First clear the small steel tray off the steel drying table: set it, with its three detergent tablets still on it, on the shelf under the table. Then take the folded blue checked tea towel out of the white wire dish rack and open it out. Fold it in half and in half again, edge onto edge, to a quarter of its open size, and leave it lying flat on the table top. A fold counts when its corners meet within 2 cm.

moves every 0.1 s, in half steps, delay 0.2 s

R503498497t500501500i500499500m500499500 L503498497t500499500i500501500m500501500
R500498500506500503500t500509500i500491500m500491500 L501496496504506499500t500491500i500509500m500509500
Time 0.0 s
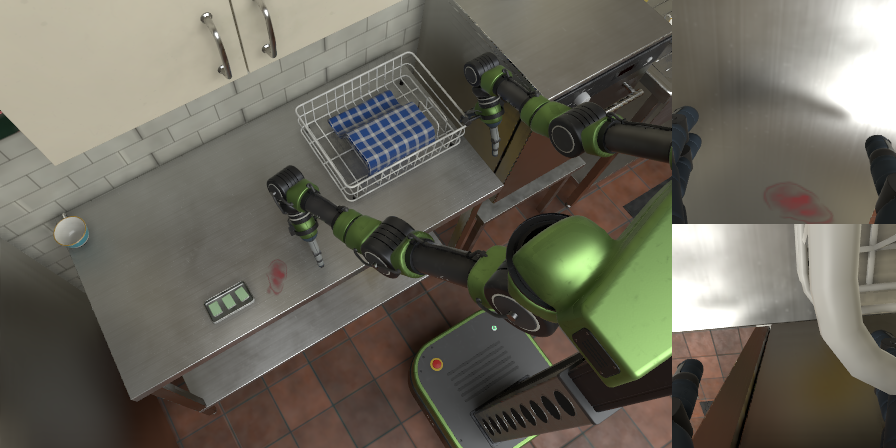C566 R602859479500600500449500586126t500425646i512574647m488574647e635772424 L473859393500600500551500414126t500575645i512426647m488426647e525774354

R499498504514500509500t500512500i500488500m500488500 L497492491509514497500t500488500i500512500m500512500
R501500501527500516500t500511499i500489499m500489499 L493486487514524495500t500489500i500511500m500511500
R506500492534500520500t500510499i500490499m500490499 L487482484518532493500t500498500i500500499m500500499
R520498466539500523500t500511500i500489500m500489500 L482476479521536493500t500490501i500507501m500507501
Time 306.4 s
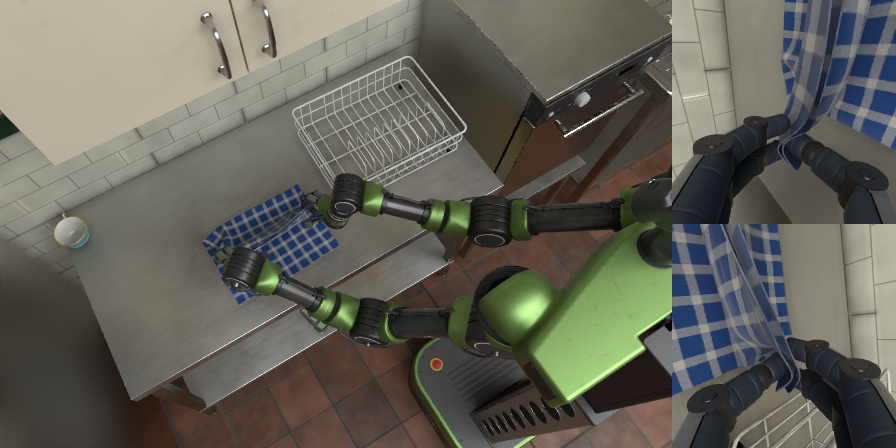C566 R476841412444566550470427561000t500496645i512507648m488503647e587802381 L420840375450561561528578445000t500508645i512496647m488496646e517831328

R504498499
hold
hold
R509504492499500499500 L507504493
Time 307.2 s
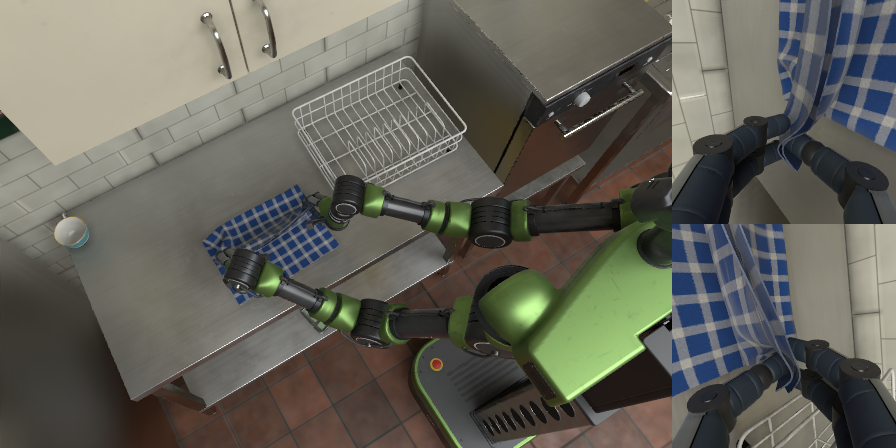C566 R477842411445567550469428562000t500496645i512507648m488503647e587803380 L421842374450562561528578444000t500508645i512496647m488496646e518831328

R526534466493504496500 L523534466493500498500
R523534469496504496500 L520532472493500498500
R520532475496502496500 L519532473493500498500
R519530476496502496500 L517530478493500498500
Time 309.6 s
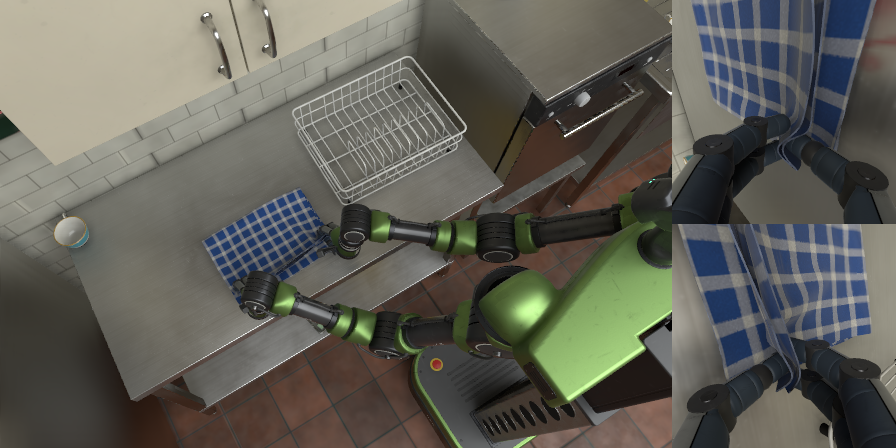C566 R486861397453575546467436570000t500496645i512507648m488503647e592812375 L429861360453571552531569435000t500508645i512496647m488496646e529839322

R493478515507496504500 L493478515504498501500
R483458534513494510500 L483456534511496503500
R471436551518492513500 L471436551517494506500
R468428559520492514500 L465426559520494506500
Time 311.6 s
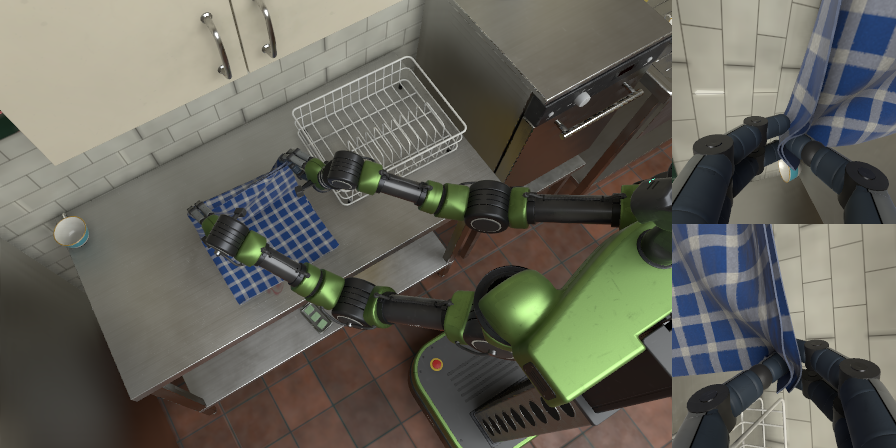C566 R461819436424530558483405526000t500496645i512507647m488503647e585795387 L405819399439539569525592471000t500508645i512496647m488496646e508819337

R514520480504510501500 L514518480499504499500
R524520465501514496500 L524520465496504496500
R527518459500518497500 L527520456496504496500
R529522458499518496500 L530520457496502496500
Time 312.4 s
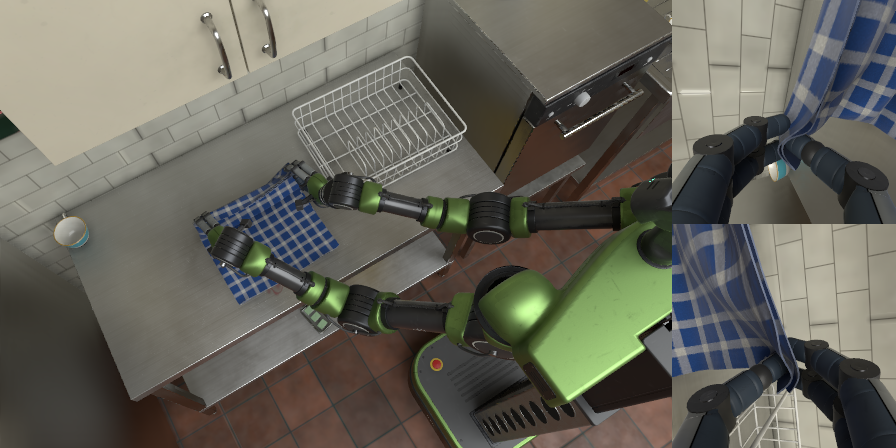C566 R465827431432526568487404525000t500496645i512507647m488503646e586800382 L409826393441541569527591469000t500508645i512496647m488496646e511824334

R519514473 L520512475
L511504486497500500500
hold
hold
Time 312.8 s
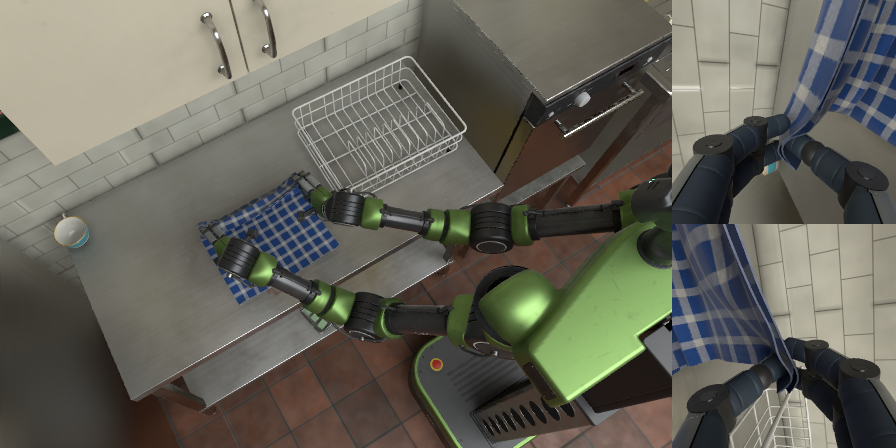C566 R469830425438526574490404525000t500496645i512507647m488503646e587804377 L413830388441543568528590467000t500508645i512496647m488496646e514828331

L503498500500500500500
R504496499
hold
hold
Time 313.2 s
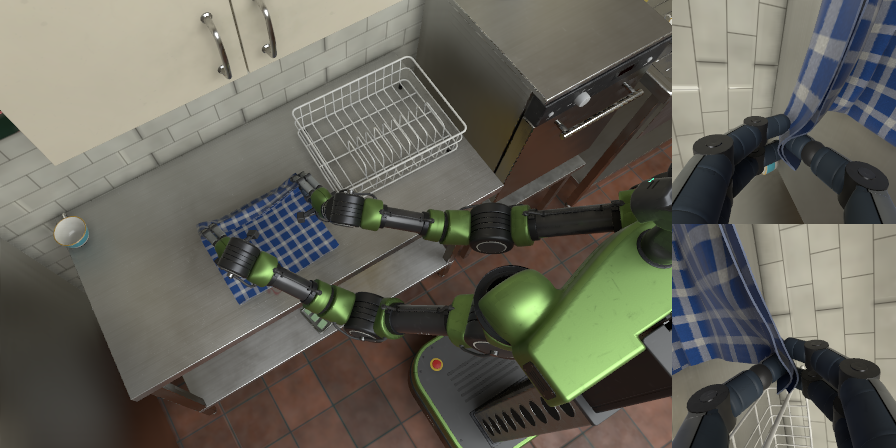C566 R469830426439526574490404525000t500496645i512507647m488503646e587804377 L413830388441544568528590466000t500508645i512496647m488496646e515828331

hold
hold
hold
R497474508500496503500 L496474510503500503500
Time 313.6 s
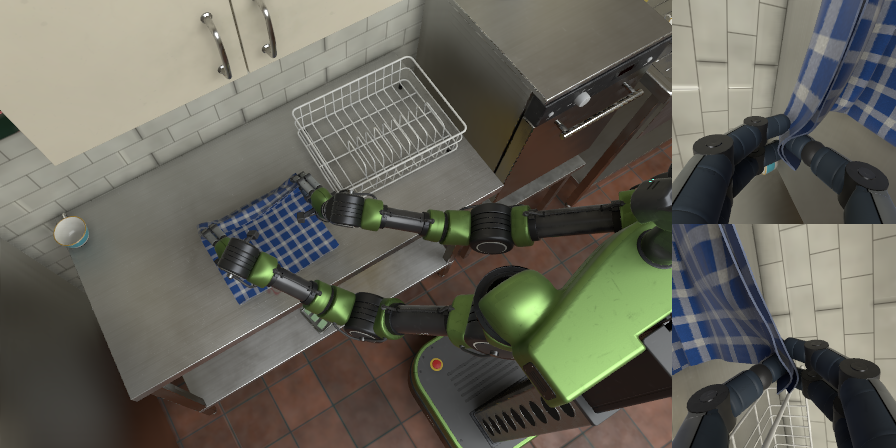C566 R469830425438526574490404525000t500496645i512507647m488503646e588804377 L413830387441544568528590467000t500508645i512496647m488496646e515828331

R493450518501494504500 L490450521506500506500
R486428528503492506500 L483428531508500509500
R485422531504492504500 L483422534510500510500
R488420525504492504500 L486420528510500510500
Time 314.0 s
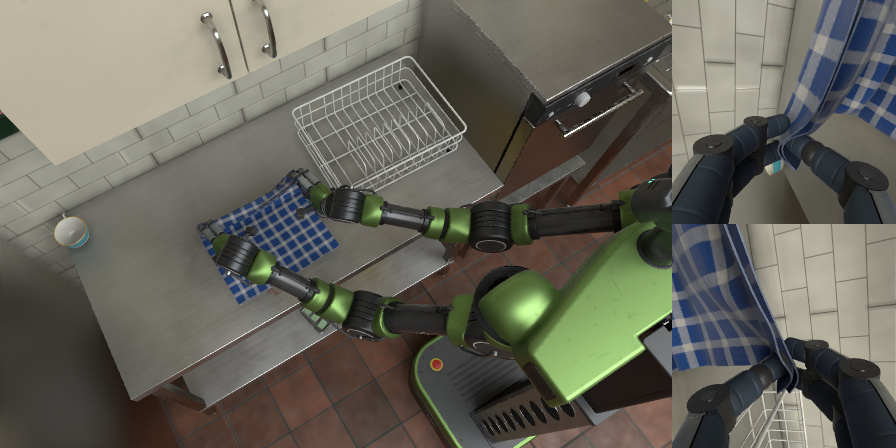C566 R467826427436525573491404525000t500496645i512507647m488503646e587803378 L412825389441542569527591468000t500508645i512496647m488496646e513827331

R494422517503494503500 L491420520511500509500
R500422503503496503500 L498422507510500507500
R506422497 L504422496508500506500
R509428492503498500500 L507428490508500506500
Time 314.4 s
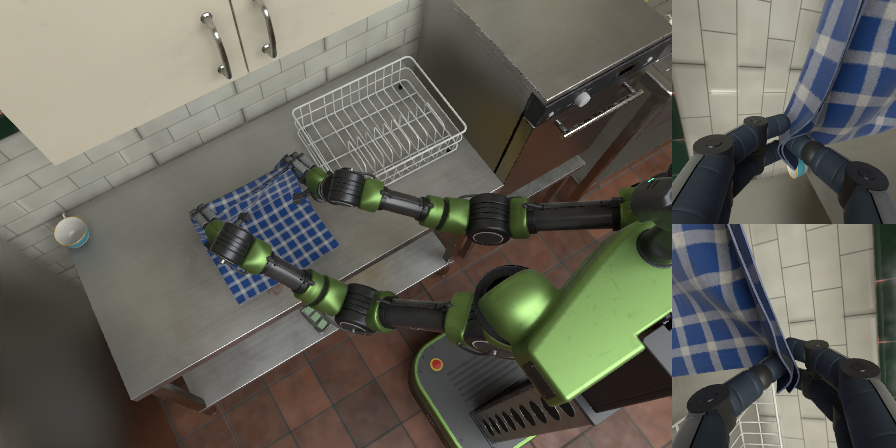C566 R465813431433522571492403523000t500496645i512507647m488503646e585799381 L409813394439535571522594474000t500508645i512496647m488496646e509822334

R510434490503498500500 L509436489508500509500
R509456492 L507456493
R507476496501498501500
R504492499
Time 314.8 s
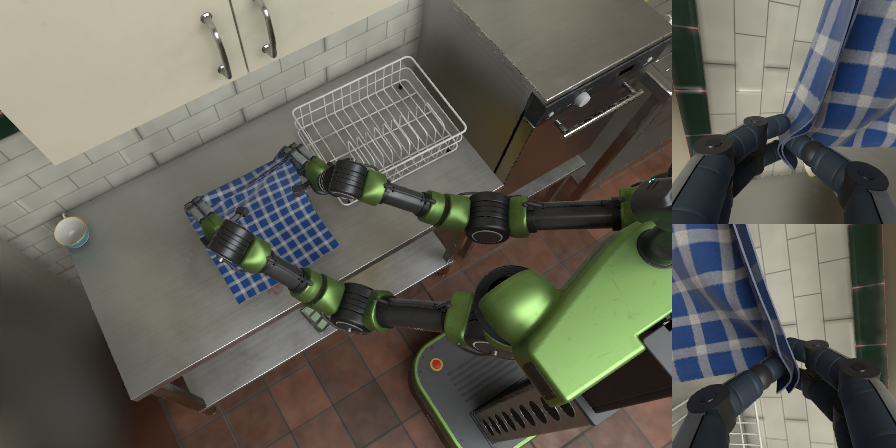C566 R465801430432521570491403521000t500496645i512507647m488503646e584797381 L409801393437529572519596478000t500508645i512496647m488496646e507819334

hold
hold
hold
hold
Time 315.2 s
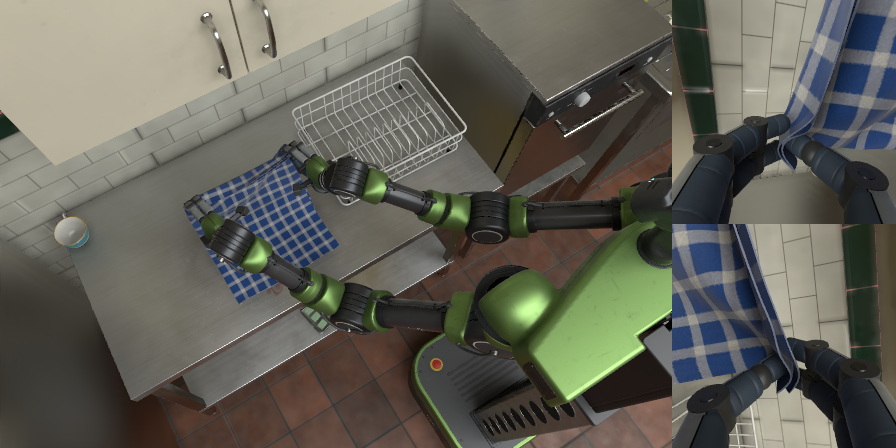C566 R466800430431521569492403521000t500496645i512507647m488503646e584797381 L409799393437528573518596479000t500508645i512496647m488496646e507819334

hold
hold
hold
hold
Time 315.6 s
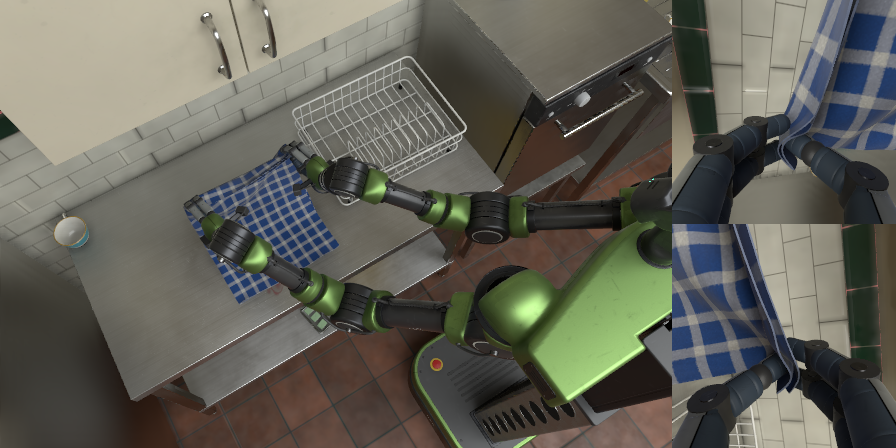C566 R466800430431521569492403521000t500496645i512507647m488503646e584797381 L409799393437528573518596479000t500508645i512496647m488496646e507819334

R498514513500494500500 L496514513499500499500
R490530527499486499500 L488530525
R484546541500480497500 L483544537497500497500
R480550545500480500500 L478550541497500497500
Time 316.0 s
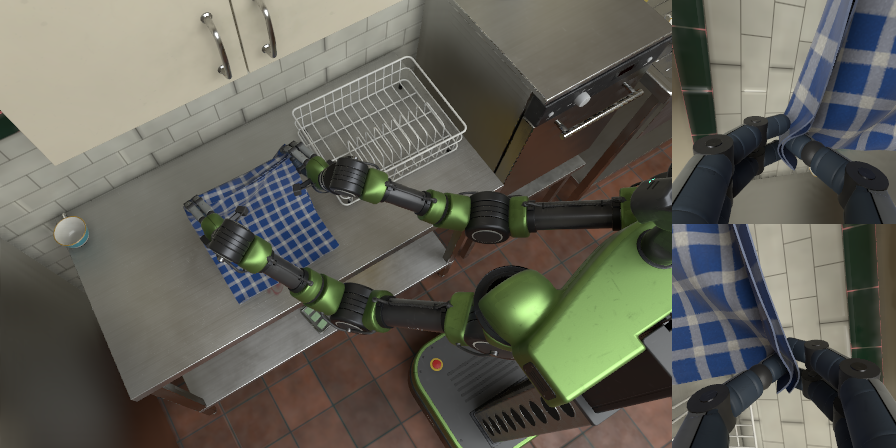C566 R465801431430521568491403521000t500496645i512507647m488503646e584797381 L409801394437528573518596478000t500508645i512496647m488496646e507819334

R481554544501480501500 L478552541496500496500
R481552544501482504500 L477552539
R481552541501482507500 L480550539496498499500
R483550539501486510500 L481548538
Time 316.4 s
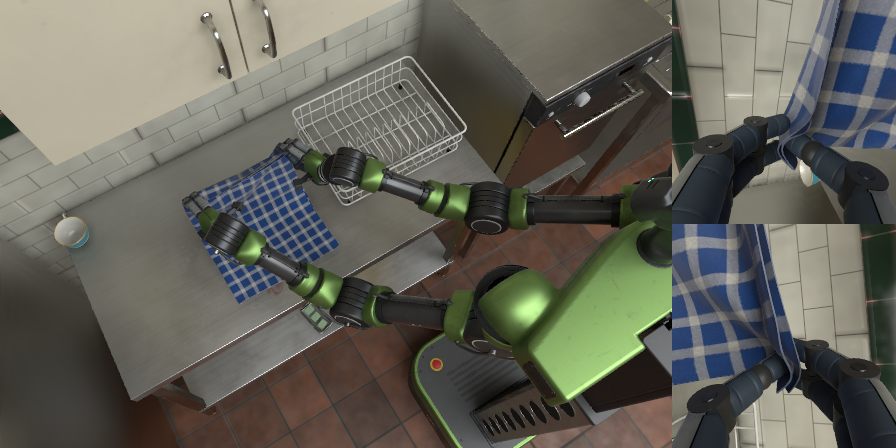C566 R461810438423521560488403519000t500496645i512507647m488503647e585796387 L405810401438531572520595477000t500508645i512496647m488496646e506818337

R491546525500490506500 L491546523496498499500
R503540509497498500500 L503540503496498496500
R514530483496504493500 L514532480494500494500
R522522468493510490500 L524524465494502494500
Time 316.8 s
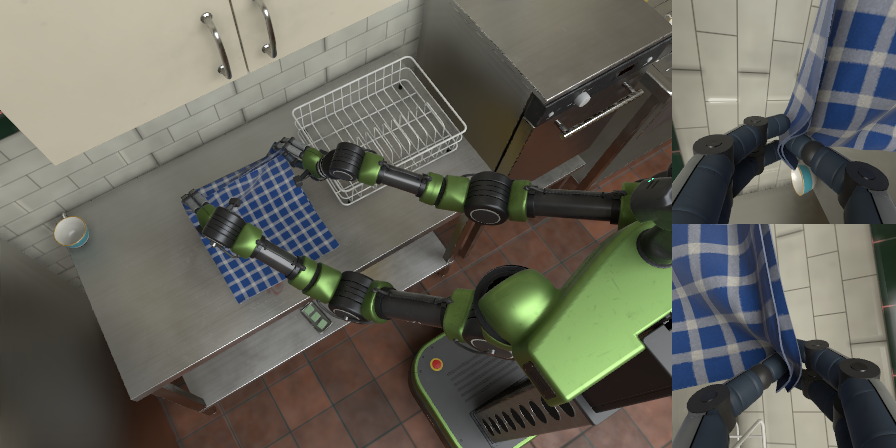C566 R457819444418518554491402518000t500496645i512507647m488503647e585793392 L401818406438533571521594475000t500508645i512496647m488496646e506816339

R526520458494514489500 L529518455494502494500
R529518458494518489500 L533518454494502494500
R529518458497520491500 L532518455
R529518458497522494500 L530518457494500497500
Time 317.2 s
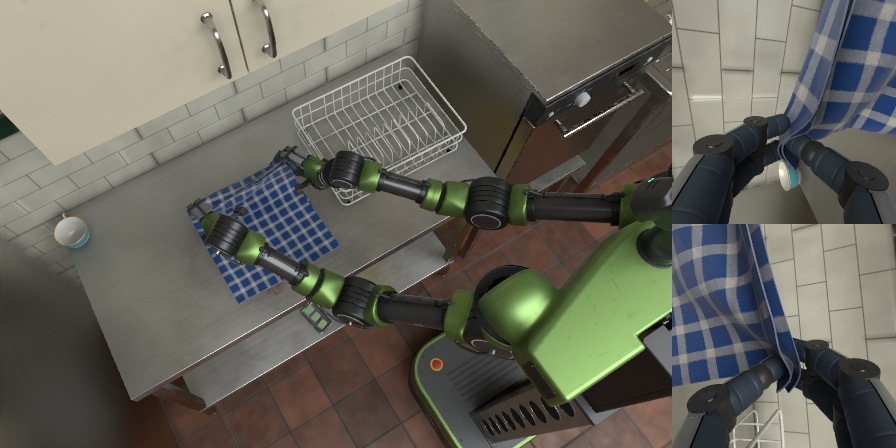C566 R460824439422524558486403522000t500496645i512507647m488503647e585795389 L405823401439537570524593472000t500508645i512496647m488496646e508819337

R527520459500522497500 L532520455494500497500
R526520458500522500500 L532518455494500497500
R526518461501520501500 L530518457496500496500
R524516465501518504500 L526514464496500496500
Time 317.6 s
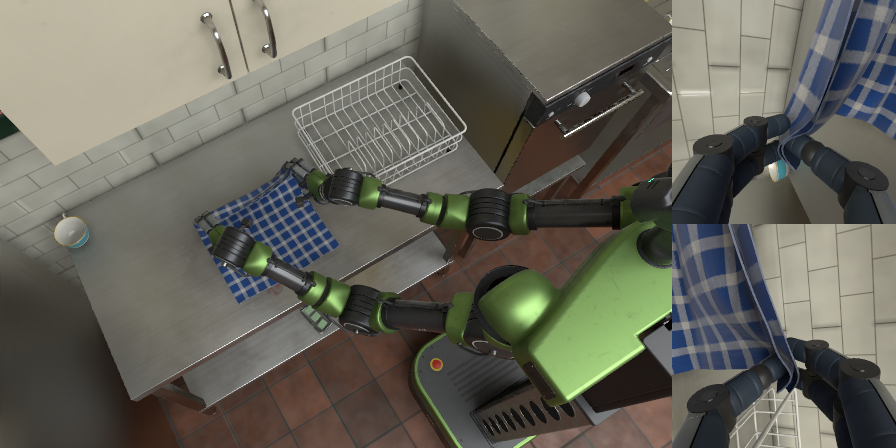C566 R464827433430528566486404525000t500496645i512507647m488503647e586799384 L410827393440541569526591469000t500508645i512496647m488496646e512824334

R517508478 L519508476
hold
R506500497500504500500
hold
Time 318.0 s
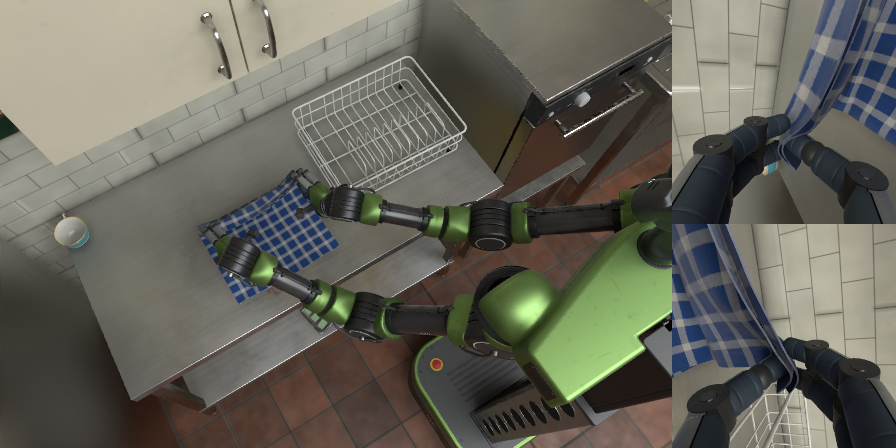C566 R467830427436526573490404525000t500496645i512507647m488503646e587803379 L413830388441544568528590467000t500508645i512496647m488496646e515828331

hold
hold
hold
hold
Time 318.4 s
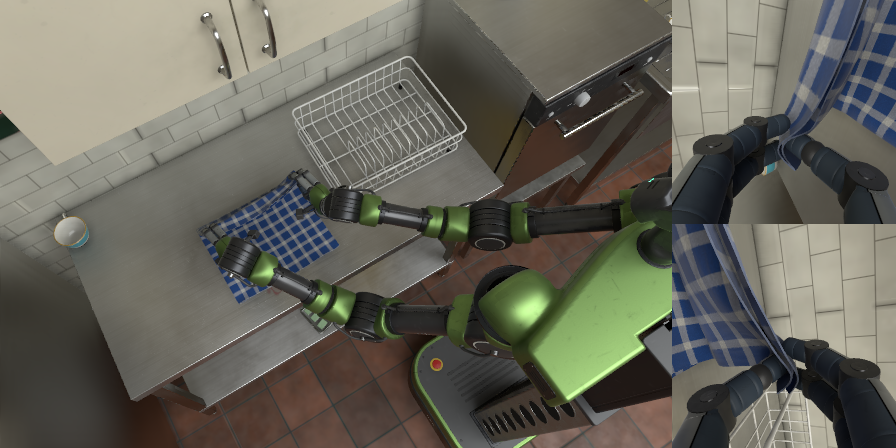C566 R467830428437526573490404526000t500496645i512507647m488503646e587802379 L413830388441544568528590467000t500508645i512496647m488496646e515828331

hold
hold
hold
R510488490501502501500 L507488493
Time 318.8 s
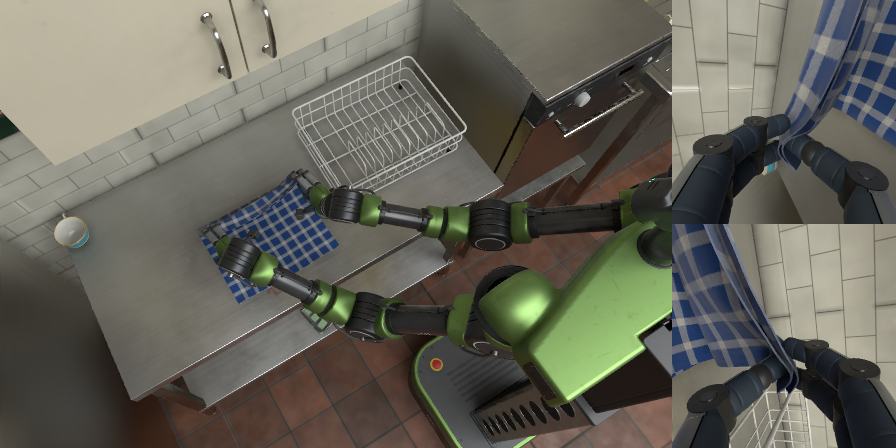C566 R467830427437526573490404526000t500496645i512507647m488503646e587802379 L413830388441544568528590467000t500508645i512496647m488496646e515828331

R516480482501504501500 L511480486
R520472472501508501500 L514472480
R522470471501508501500 L514468478
R520470469503508503500 L514468478
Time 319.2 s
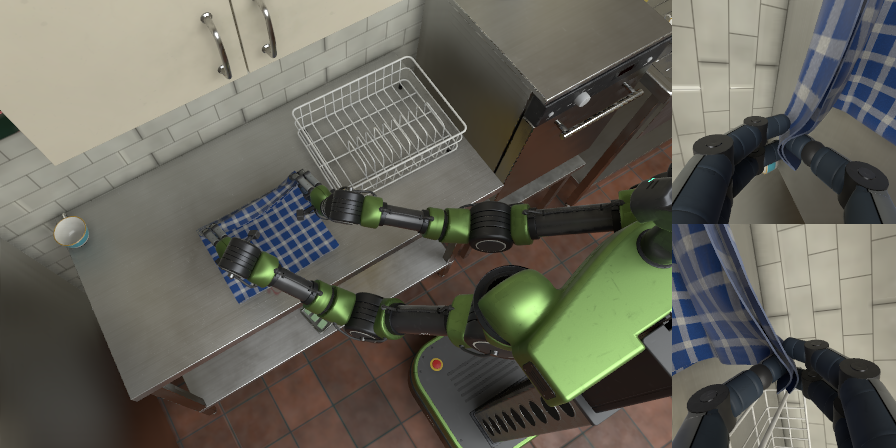C566 R469829426438526574490404525000t500496645i512507647m488503646e587803378 L414828387441544568528590467000t500508645i512496647m488496646e515828330

R520472475503508503500 L514470480
R513480482501506501500 L511480486
hold
R506494497
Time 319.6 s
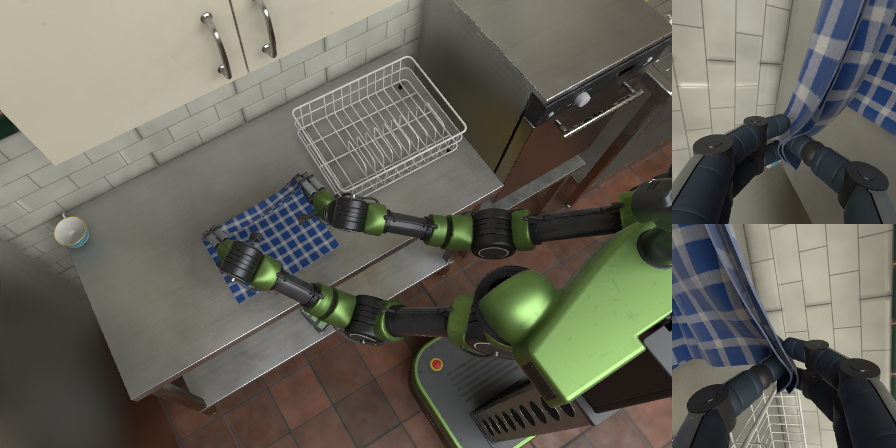C566 R471824421441524577492403525000t500496645i512507647m488503646e588806375 L416823383441544568528590467000t500508645i512496647m488496646e514828329

hold
hold
hold
hold
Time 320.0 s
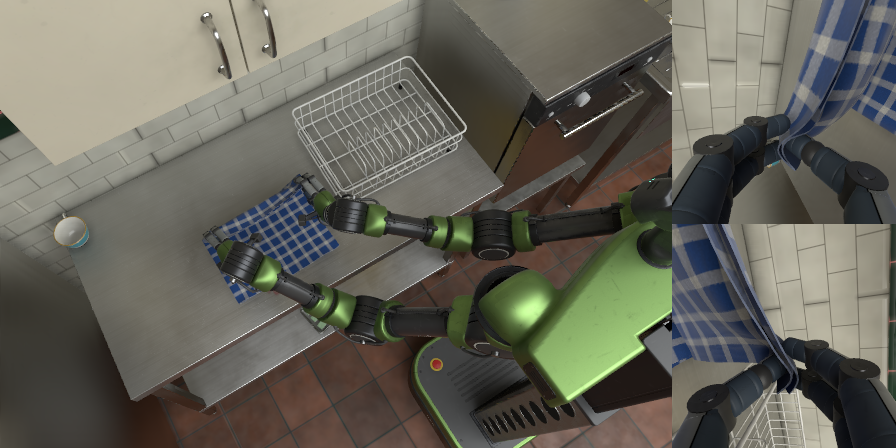C566 R472823421442524578492403525000t500496645i512507647m488503646e588806374 L416823382441544568529590467000t500508645i512496647m488496646e514828329

hold
hold
hold
hold
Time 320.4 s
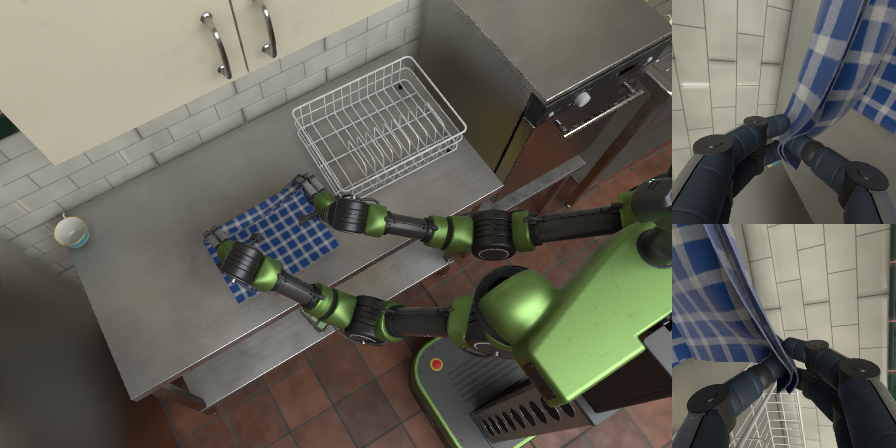C566 R472823421442524578492403525000t500496645i512507647m488503646e588806374 L416823382441544568528590467000t500508645i512496647m488496646e514828329

hold
R511514489493498496500 L509512489497500497500
R517530478485496493500 L516530479493500496500
R524546468478496488500 L522546468489500494500
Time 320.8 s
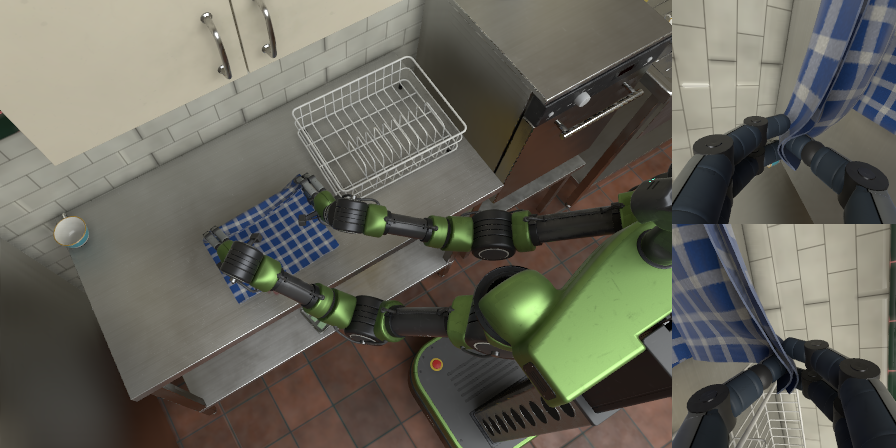C566 R472823421442525578492403525000t500496645i512507647m488503646e588806374 L416823382441544568528590467000t500508645i512496647m488496646e514828329

R526550464475498486500 L524552465486502494500
R526552464473498484500 L525554462485502493500
R526552464473496484500 L523556464485502493500
R526554464473496484500 L523556464485502493500
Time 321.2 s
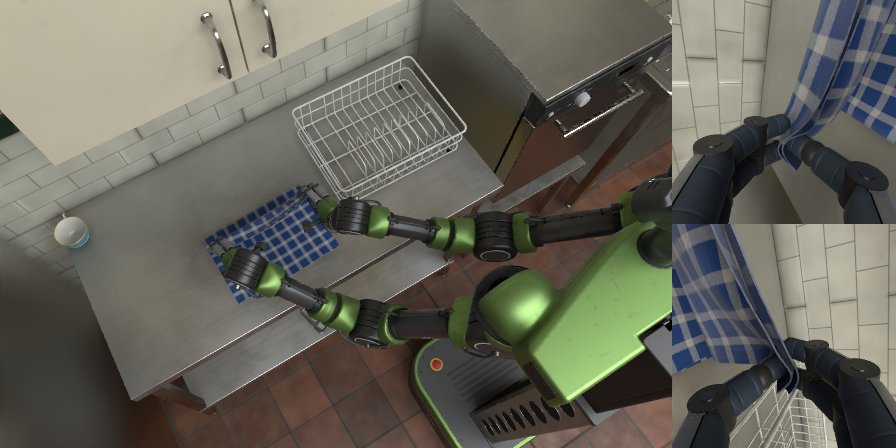C566 R475831415443538573485408536000t500496645i512507648m488503646e590808374 L419831377443550565531587461000t500508645i512496647m488496646e517831327

R526554464475496486500 L523556466486502494500
R526554464476498487500 L524554465484504496500
R524552465476498490500 L524552468484504496500
R524550468476498490500 L522550468484506496500
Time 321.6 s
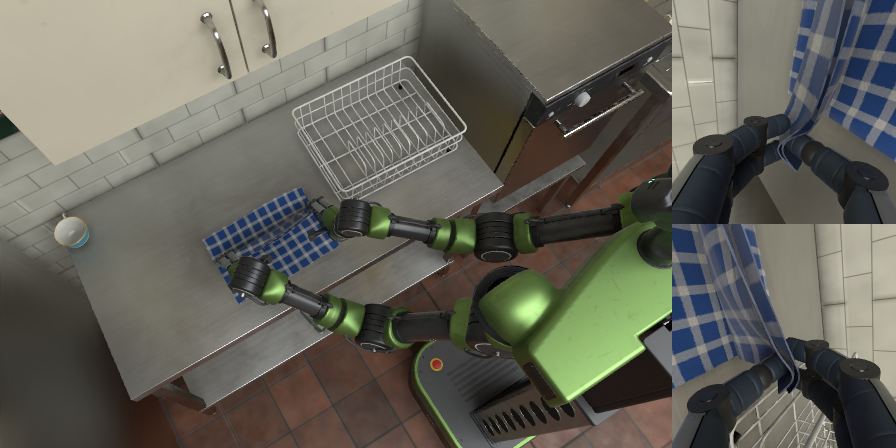C566 R479841409445553565476416549000t500496645i512507648m488503646e591810374 L423841371446558561534581453000t500508645i512496647m488496646e521834325

R523548469479498490500 L522548471484506496500
R522544473480500491500 L519544473484506498500
R519540476482500493500 L517540478486506500500
R516536479482502493500 L514536480487506498500
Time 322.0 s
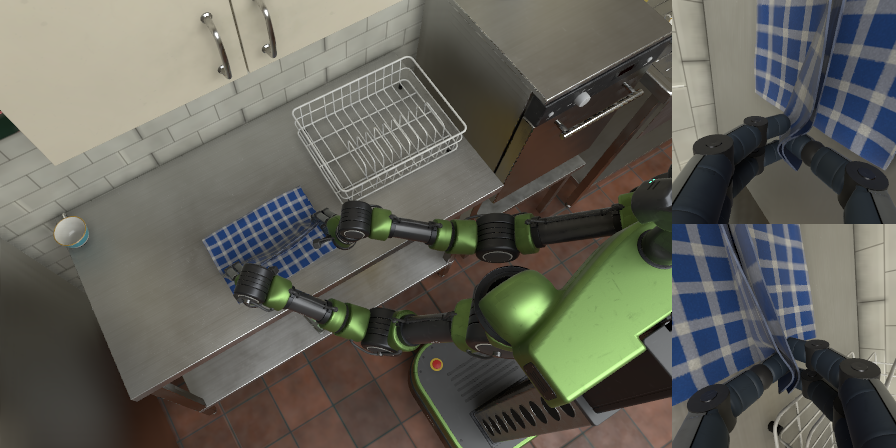C566 R483850404449565556471425559000t500496645i512507648m488503647e592811374 L426850366450564558534576445000t500508645i512496647m488496646e524836324

R516534479483502494500 L514534480487506498500
R514534478484502496500 L514534480489504500500
R514532480487500496500 L513532482489504500500
R511522486 L509520486
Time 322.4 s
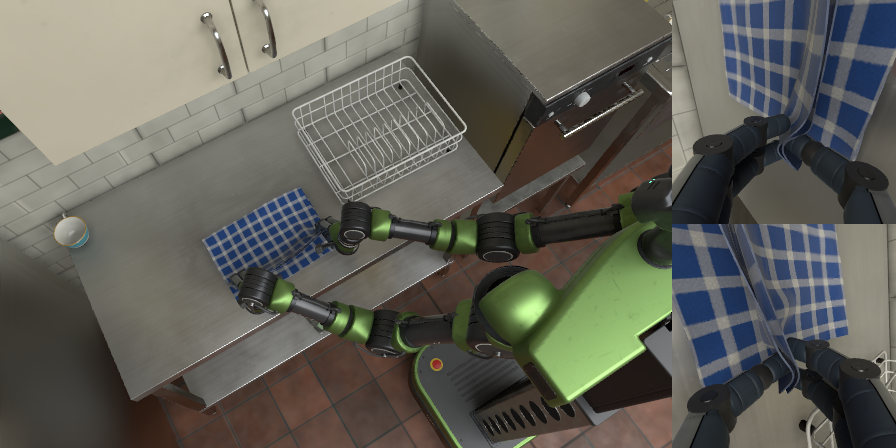C566 R485857400452572550468433567000t500496645i512507648m488503647e592812375 L429857363452569554533571438000t500508645i512496647m488496646e527838323

R507510493494500497500
L503502497
hold
R503498500500500500500
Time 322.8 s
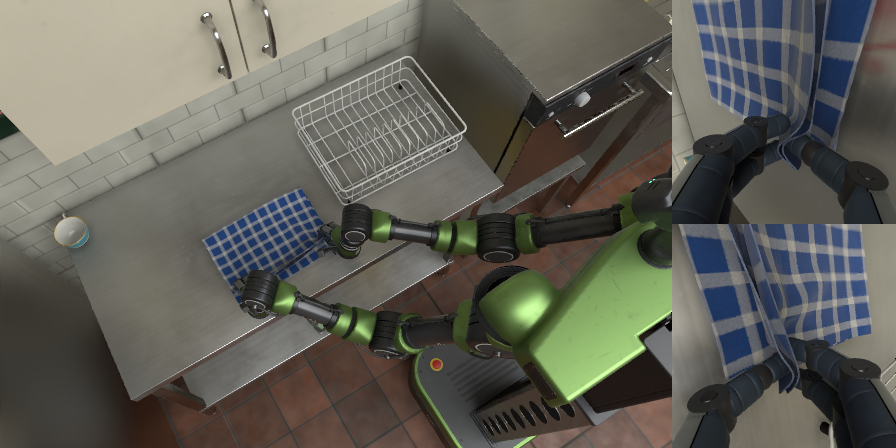C566 R486861397453575546467437570000t500496645i512508648m488503647e593813375 L430860360453571552532569435000t500508645i512496647m488496646e529839322

hold
hold
R493476515507498504500 L493474515507498502500
R483452534514498509500 L483452534514496503500
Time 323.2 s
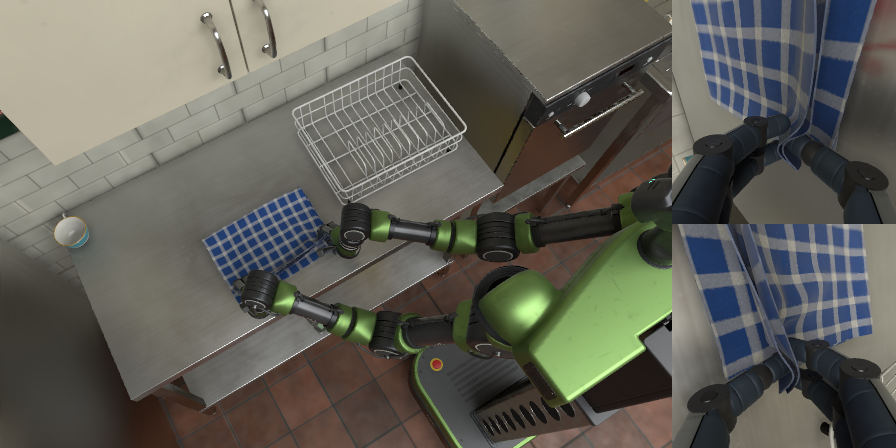C566 R486861397454576546467437570000t500496645i512508648m488503647e592812375 L430861361453571552532569435000t500508645i512496647m488496646e529839322

R470428552521496513500 L470426552520496506500
R465416562525496514500 L465416562521496507500
R462410567528496517500 L461410566523496509500
R462408567528496517500 L461408569523496509500
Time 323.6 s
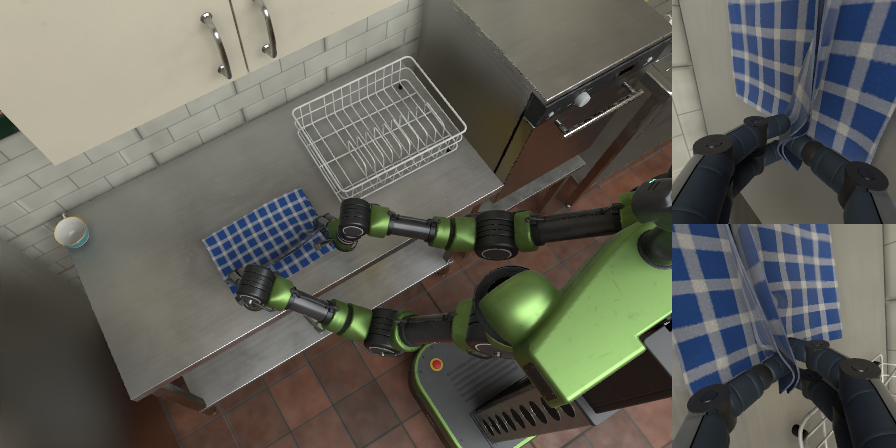C566 R482853403449569551469430564000t500496645i512507648m488503647e591811376 L426853366451566556532574441000t500508645i512496647m488496646e526837324

R462406567527494519500 L461406569525494509500
R462406567527492519500 L460404567525494509500
R461408569527490522500 L460406567524496510500
R462408567527490522500 L461406566522496512500
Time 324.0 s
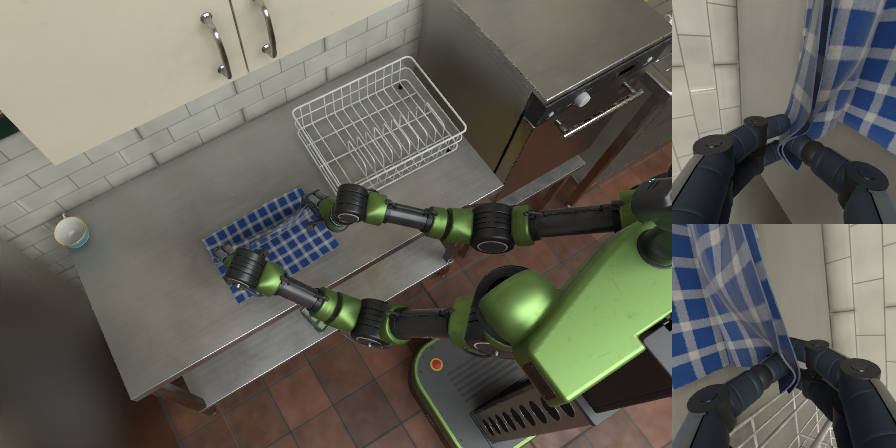C566 R475838415441555559475418551000t500496645i512507648m488503647e589806378 L419838378446556563530583452000t500508645i512496647m488496646e518831328

R467412560525490520500 L468412559522498512500
R474414551522490517500 L473412549521498510500
R483410537520492514500 L481408535520498512500
R487402524518492513500 L486400525518500513500
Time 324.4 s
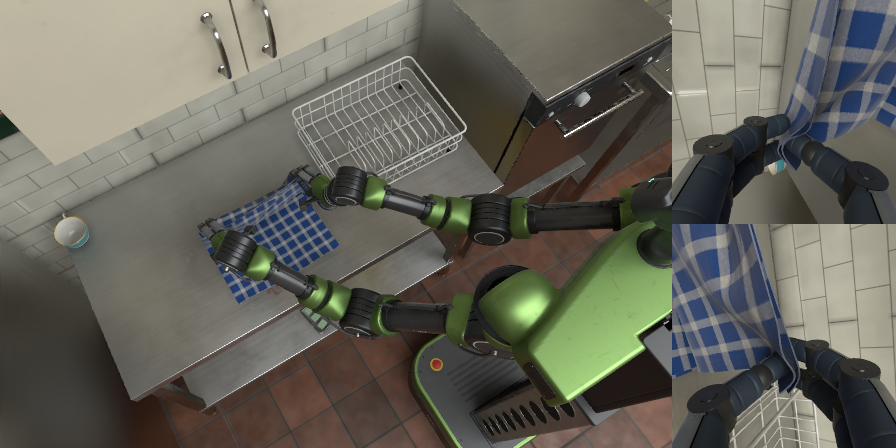C566 R468822427432539562482409537000t500496645i512507648m488503647e587801382 L412822389442544568526590464000t500508645i512496647m488496646e512825332

R488406520518494513500 L490408521515500513500
R490426521517492512500 L490426521513500510500
R487470530513490507500 L486470528
R484514538508488503500 L480514537504498499500
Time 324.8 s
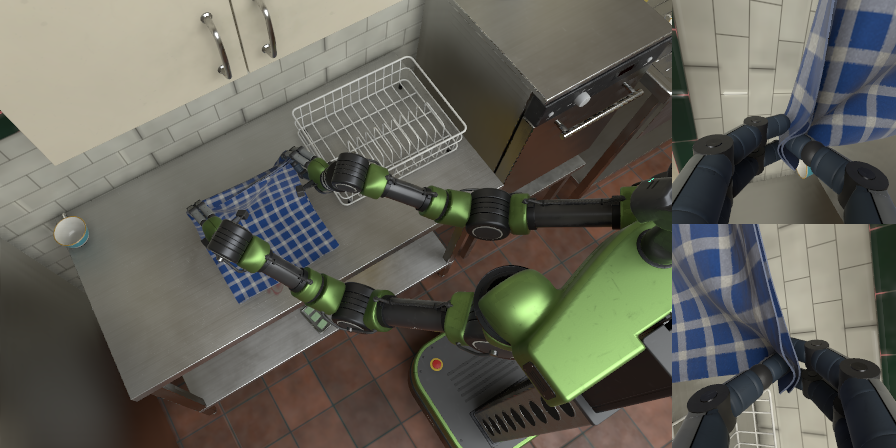C566 R465807431427527563488404526000t500496645i512507648m488503647e586798384 L408807394439533572520594474000t500508645i512496647m488496646e507820334

R480546545506488503500 L477546542501498496500
R480558545506486506500 L477556545501496496500
R480560545504488507500 L478556544
R483558539503490509500 L481556538499496499500
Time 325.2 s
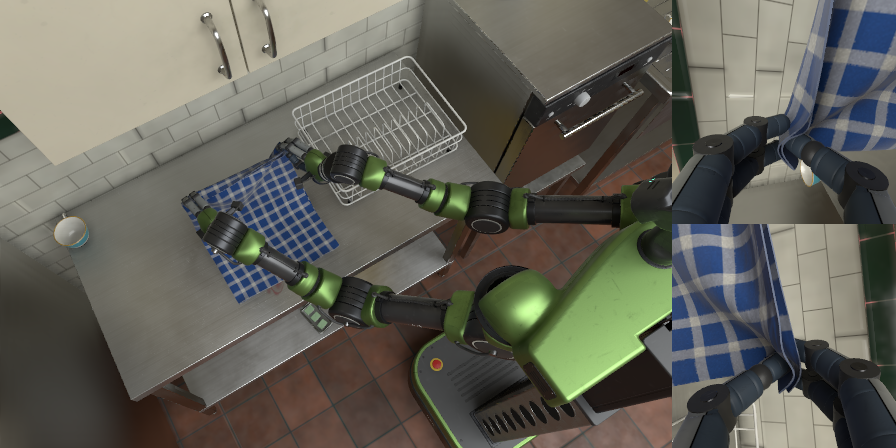C566 R461809438422522559488403520000t500496645i512507647m488503647e585796387 L404809401438531572520595476000t500508645i512496647m488496646e506817337

R494548520501496504500 L493548518496498499500
R507542496497502497500 L507542496493500496500
R520532472494508491500 L522532473493502496500
R529526458493514487500 L529526458492502494500
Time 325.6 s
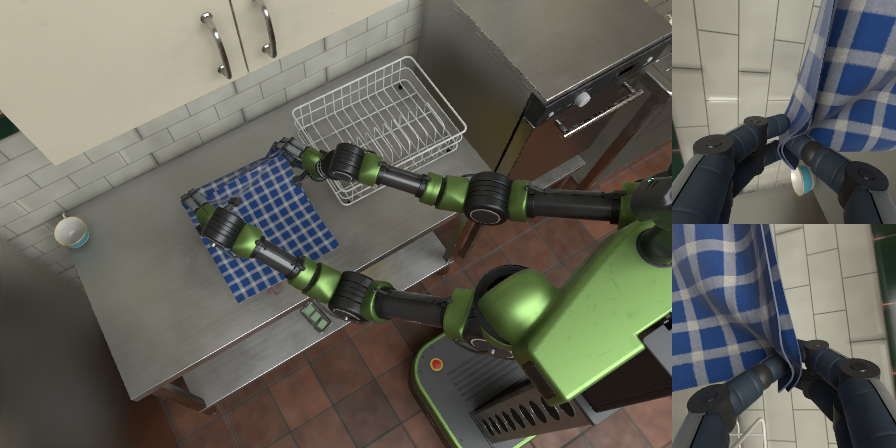C566 R458819444419518555491402518000t500496645i512507647m488504647e585793391 L401818406438533571522595476000t500508645i512496647m488496646e506816339

R532522452495518486500 L532522452493502496500
R532520452493520487500 L533522451494502494500
R530520454496520490500 L533522454494500494500
R530520457497518494500 L530520457494500494500
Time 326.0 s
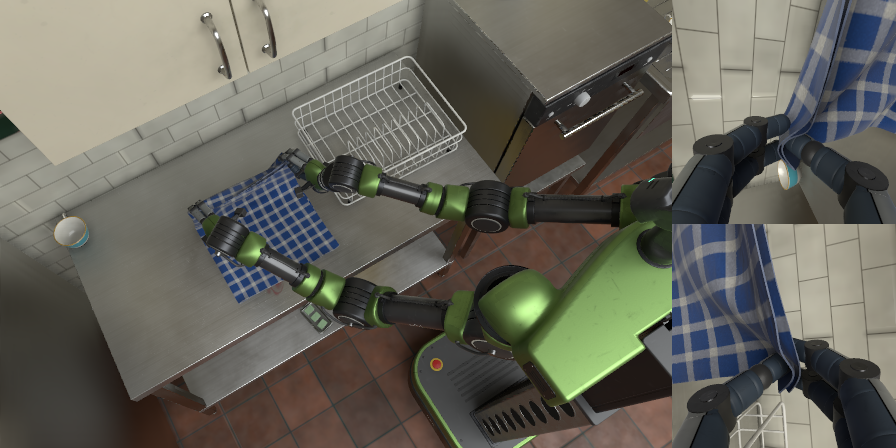C566 R461824437425526561486404523000t500496645i512507647m488503647e585796388 L405823400439538570524593471000t500508645i512496647m488496646e508820337

R526516461501516499500 L526514464
R523508469501516501500 L523508466496500499500
R520502469503516503500 L522500471496500499500
R522496471503516506500 L523498469
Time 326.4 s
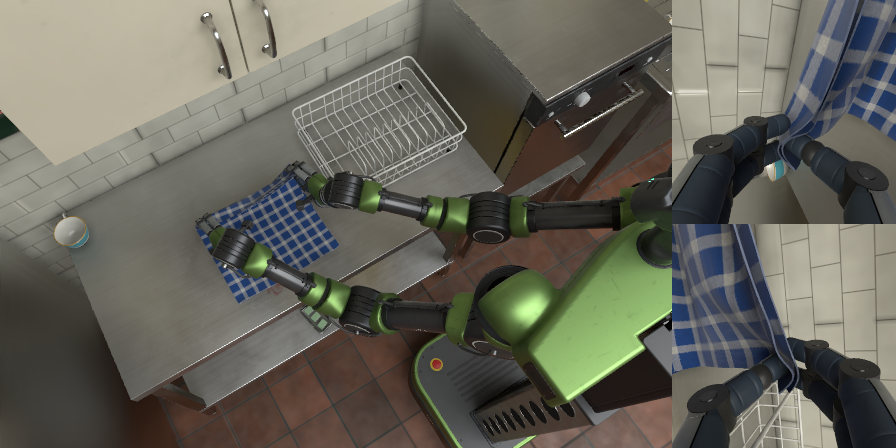C566 R466827431432529568485405526000t500496645i512507648m488503647e586800382 L410827393441541569527591469000t500508645i512496647m488496646e512825333

R523490466504516507500 L523492469497500497500
R523488469504516507500 L522490471
R517488478504512504500 L516490479
hold
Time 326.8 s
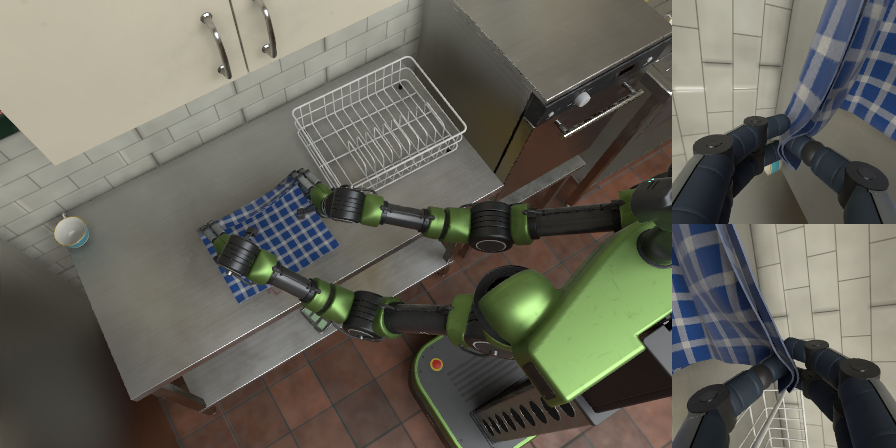C566 R469827426438526574490404525000t500496645i512507648m488503646e587804378 L413827388441543568528590467000t500508645i512496647m488496646e514827331

R506496497
hold
hold
hold
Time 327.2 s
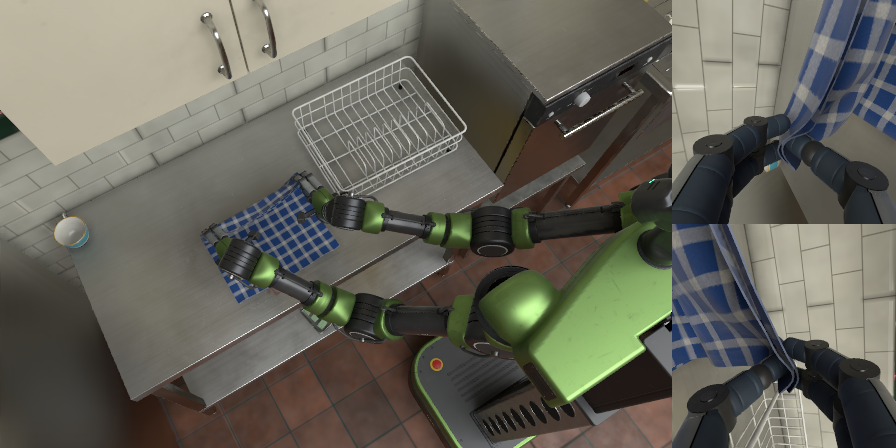C566 R470826424441524577492403524000t500496645i512507648m488503646e588805376 L414826386441544568528590467000t500508645i512496647m488496646e514828330

hold
hold
hold
hold
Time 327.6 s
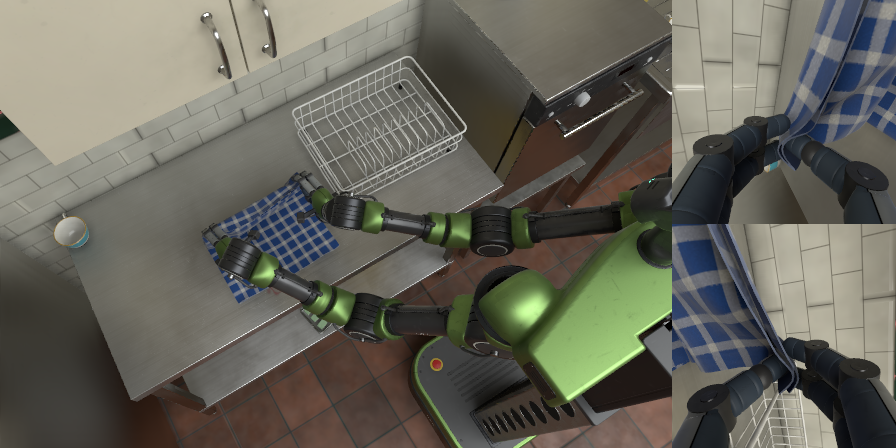C566 R470826424441524577492403524000t500496645i512507648m488503646e588805376 L414826386441544568528590467000t500508645i512496647m488496646e514828330

hold
hold
hold
hold
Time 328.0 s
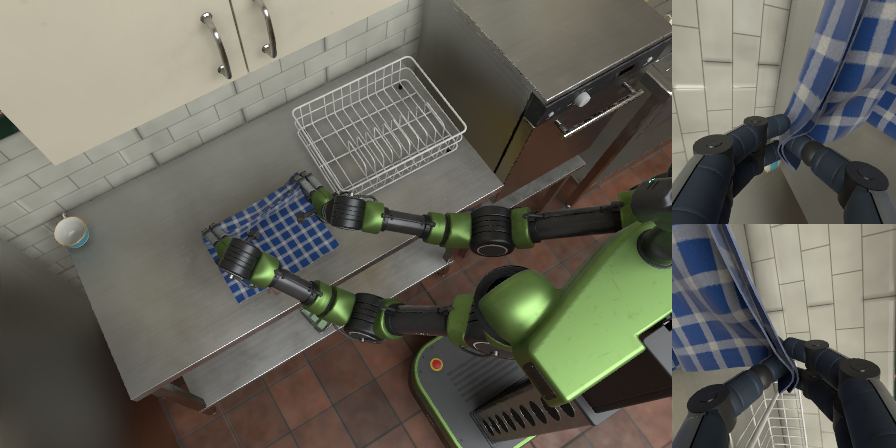C566 R470826424441524577492403524000t500496645i512507648m488503646e588805376 L414826386441544568528590467000t500508645i512496647m488496646e514828330

hold
hold
hold
R509510492496502499500 L509508492497500497500
